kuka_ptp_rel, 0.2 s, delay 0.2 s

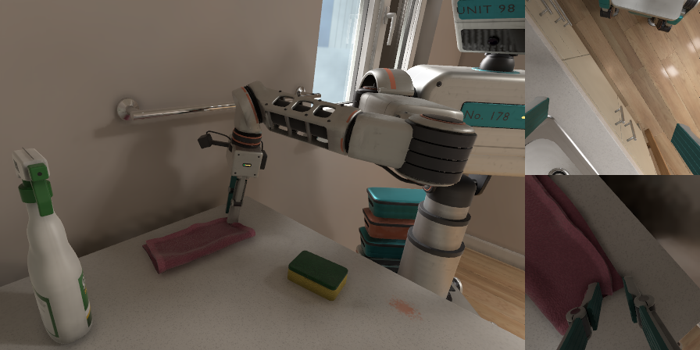R joints 94 -1 86 130 58 101 -84, 222 -635 941, -6 -15 -99, -97 -23 10, 30. L joints 119 -3 -95 76 -99 110 -138, 488 -84 1084, 0 0 -100, 0 100 0, 144. Torso joints 261. Camera 882 -575 1309, -93 1 -38, -1 100 5

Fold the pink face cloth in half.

R: PTP_REL {A1 2.58, A2 -2.04, A3 -2.95, A4 -0.82, A5 -4.79, A6 0.96, A7 2.01}
R: GRIP(36.4)
L: PTP_REL {A1 -0.04, A2 0.02, A3 -0.03, A4 -0.06, A5 0.00, A6 -0.01, A7 -0.08}
